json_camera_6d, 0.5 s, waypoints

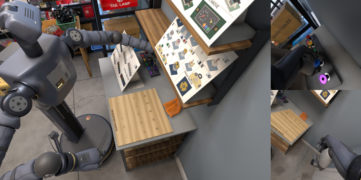R -172 294 689, 1 58 81, 93 -31 22, 11, tips 17 28 107, 17 66 108, 6 43 74, -10 40 66, -21 39 60. L 150 -231 1413, 5 69 72, 33 67 -66, 30, tips 15 -24 124, 24 -69 125, 6 -69 126, -10 -41 66, -21 -40 59. Base. Camera 1082, -1 -58 -81
{"right": {"position": [-0.172, 0.294, 0.689], "rotation": [-0.378, -0.753, 0.539, 0.926, -0.310, 0.215], "gripper": 0.011, "thumb": [0.017, 0.028, 0.107], "index": [0.017, 0.066, 0.108], "middle": [0.006, 0.043, 0.074], "ring": [-0.010, 0.040, 0.066], "little": [-0.021, 0.039, 0.060]}, "left": {"position": [0.150, -0.231, 1.413], "rotation": [0.942, -0.277, 0.192, 0.332, 0.672, -0.662], "gripper": 0.030, "thumb": [0.015, -0.024, 0.124], "index": [0.024, -0.069, 0.125], "middle": [0.006, -0.069, 0.126], "ring": [-0.010, -0.041, 0.066], "little": [-0.021, -0.040, 0.059]}, "base": [0.000, 0.000, 0.000]}

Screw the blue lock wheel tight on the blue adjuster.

{"right": {"position": [-0.172, 0.294, 0.689], "rotation": [-0.378, -0.753, 0.539, 0.926, -0.310, 0.215], "gripper": 0.012, "thumb": [0.017, 0.028, 0.107], "index": [0.017, 0.066, 0.108], "middle": [0.006, 0.043, 0.073], "ring": [-0.010, 0.040, 0.066], "little": [-0.021, 0.039, 0.059]}, "left": {"position": [0.151, -0.231, 1.414], "rotation": [0.993, -0.096, 0.062, 0.112, 0.714, -0.691], "gripper": 0.020, "thumb": [0.015, -0.029, 0.124], "index": [0.024, -0.065, 0.125], "middle": [0.006, -0.064, 0.126], "ring": [-0.010, -0.041, 0.066], "little": [-0.021, -0.040, 0.059]}, "base": [0.000, 0.000, 0.000]}
